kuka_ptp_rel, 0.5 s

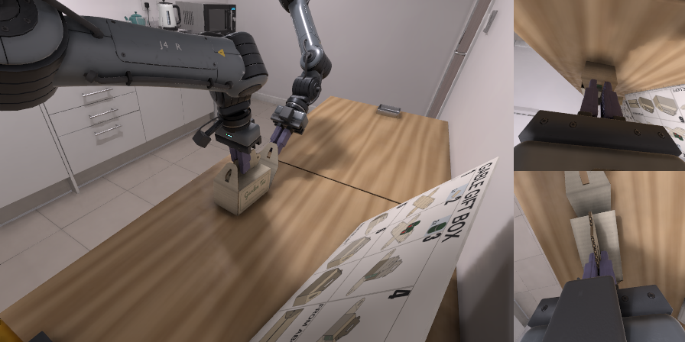R joints 38 24 -84 102 -64 -46 65, 275 -3 103, 2 21 -98, 99 -11 0, 8. L joints 27 54 -77 95 -36 12 13, 291 149 88, -8 -74 -67, 99 -11 0, 12. Torso joints 678. Base. Camera 552 -460 451, -38 74 -56, 87 49 6

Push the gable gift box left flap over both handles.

R: GRIP(4.9)
L: PTP_REL {A1 -0.85, A2 -1.18, A3 0.59, A4 0.87, A5 1.02, A6 0.80, A7 0.43}
